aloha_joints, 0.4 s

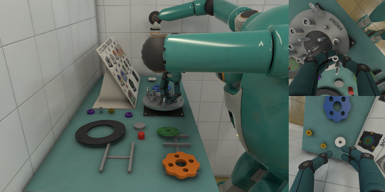R joints 87 97 -86 83 105 -76 -22, 446 -545 121, 0 0 -100, 90 43 0, 21, tips 0 -19 145, 12 18 146, -12 18 146. L joints 101 14 -78 96 -98 83 -122, 344 -135 68, 5 -5 -100, -72 69 -7, 4, tips 0 11 145, 12 -11 146, -12 -10 146. Torso joints 461. Base. Camera 325 733 452, 13 -91 -39, -99 -14 0
[1.756, 0.250, -1.367, 1.670, -1.718, 1.452, -2.122, 0.03, 0.000, 0.011, 0.145, 0.012, -0.011, 0.146, -0.012, -0.010, 0.146, 1.525, 1.693, -1.501, 1.456, 1.839, -1.334, -0.375, 0.16, 0.000, -0.019, 0.145, 0.012, 0.018, 0.146, -0.012, 0.018, 0.146, 0.461, 0.000, 0.000, 0.000]

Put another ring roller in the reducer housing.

[1.750, 0.247, -1.374, 1.668, -1.725, 1.446, -2.122, 0.08, 0.000, 0.015, 0.145, 0.012, -0.015, 0.146, -0.012, -0.014, 0.146, 1.525, 1.693, -1.501, 1.456, 1.839, -1.334, -0.375, 0.17, 0.000, -0.020, 0.145, 0.012, 0.019, 0.146, -0.012, 0.018, 0.146, 0.461, 0.000, 0.000, 0.000]
